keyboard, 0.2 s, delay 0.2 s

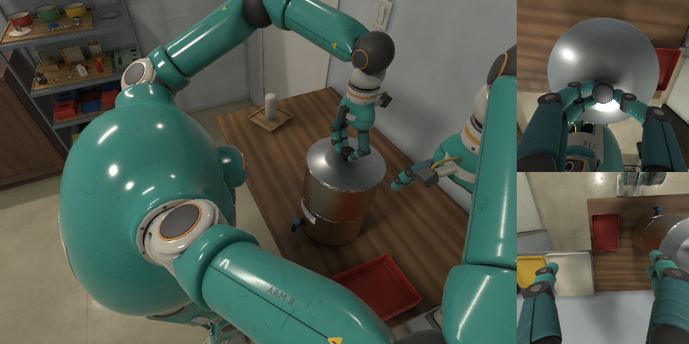R 263 386 258, 0 100 0, -38 0 93, 126, tips 0 -75 146, 12 74 147, -12 74 147. L 193 476 499, 0 100 0, 38 0 -92, 21, tips 0 22 145, 12 -19 146, -12 -15 146. Base. Camera 770, -2 74 68, 100 3 0

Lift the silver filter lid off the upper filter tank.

L> r11 x15 thumb 0 -1 0 index 0 1 0
